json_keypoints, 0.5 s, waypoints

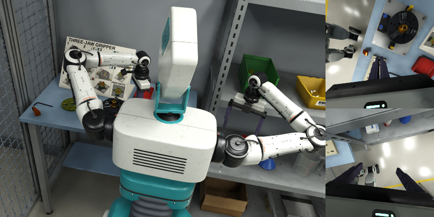R 349 -320 182, 0 0 -100, -34 -94 0, 128. L 462 169 127, 0 -1 -100, 85 52 0, 4. Base. Camera -704 -26 969, 81 5 -58, 15 -98 12
{"right": {"points": [349.6, -320.0, 301.6, 374.0, -250.3, 181.5, 324.2, -389.6, 181.8]}, "left": {"points": [461.7, 169.7, 247.3, 472.5, 175.2, 127.3, 451.9, 162.6, 127.3]}, "base": [0.0, 0.0, 0.000]}

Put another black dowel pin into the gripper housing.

{"right": {"points": [349.7, -319.8, 301.9, 374.1, -250.2, 181.7, 324.3, -389.6, 182.1]}, "left": {"points": [465.2, 300.9, 268.7, 473.9, 306.1, 148.7, 456.7, 295.7, 148.7]}}
